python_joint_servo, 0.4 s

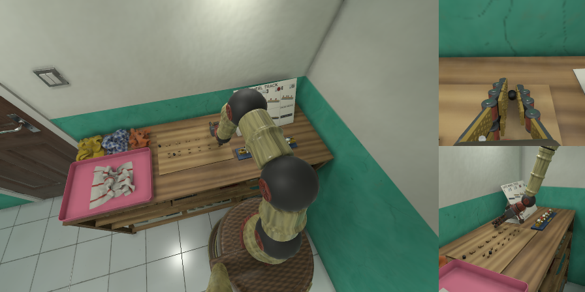R joints -3 22 58 80 0 -33 0, 742 40 42, 79 4 -62, 5 -100 0, 14. Torso joints 257. Base. Camera 46 175 933, 50 -13 -85, -25 -97 0
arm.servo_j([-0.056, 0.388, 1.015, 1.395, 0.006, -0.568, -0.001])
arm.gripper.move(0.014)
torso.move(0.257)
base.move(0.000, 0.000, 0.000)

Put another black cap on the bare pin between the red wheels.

arm.servo_j([-0.050, 0.281, 0.967, 1.477, 0.016, -0.411, -0.010])
arm.gripper.move(0.010)
